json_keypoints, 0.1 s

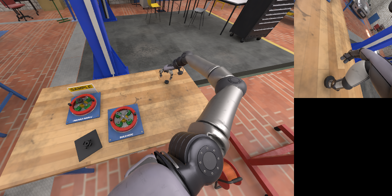R 484 -475 88, -1 1 -100, 88 47 0, 59, tips 12 4 104, 20 75 105, 6 75 105, -8 34 55. Base. Head -35 54. Camera 110 -45 590, 48 -33 -81, -57 -82 0
{"arm": {"points": [485.6, -476.6, 207.6, 449.5, -493.3, 87.7, 519.2, -456.3, 87.5], "thumb": [12.1, 3.6, 104.1], "index": [19.7, 75.1, 105.3], "middle": [5.8, 75.1, 104.8], "ring": [-8.3, 33.8, 55.0]}, "base": [0.0, 0.0, 0.000], "head": [-0.611, 0.944]}

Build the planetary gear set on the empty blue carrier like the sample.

{"arm": {"points": [491.0, -505.1, 174.9, 454.6, -521.4, 55.0, 526.4, -488.4, 54.8], "thumb": [12.1, 2.9, 104.1], "index": [19.7, 75.3, 105.3], "middle": [5.7, 74.6, 104.7], "ring": [-8.4, 33.7, 54.2]}, "base": [0.0, 0.1, 0.000]}
